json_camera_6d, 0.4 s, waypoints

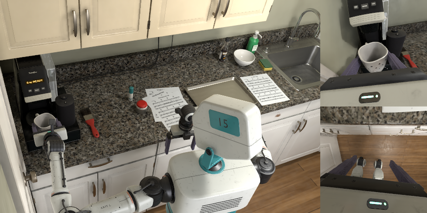R 98 214 1736, -12 71 69, 95 -12 28, 128. L -517 78 1558, -43 -32 84, 90 -21 38, 87. Base. Camera 1402, 12 -71 -69
{"right": {"position": [0.098, 0.214, 1.736], "rotation": [-0.284, -0.690, 0.666, 0.952, -0.117, 0.284], "gripper": 0.128}, "left": {"position": [-0.517, 0.078, 1.558], "rotation": [-0.060, -0.923, -0.380, 0.899, -0.215, 0.381], "gripper": 0.087}, "base": [0.000, 0.000, 0.000]}

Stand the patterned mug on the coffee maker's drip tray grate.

{"right": {"position": [0.099, 0.214, 1.736], "rotation": [-0.284, -0.689, 0.666, 0.952, -0.117, 0.284], "gripper": 0.128}, "left": {"position": [-0.561, 0.024, 1.619], "rotation": [-0.060, -0.924, -0.379, 0.900, -0.214, 0.379], "gripper": 0.060}, "base": [0.000, 0.000, 0.000]}
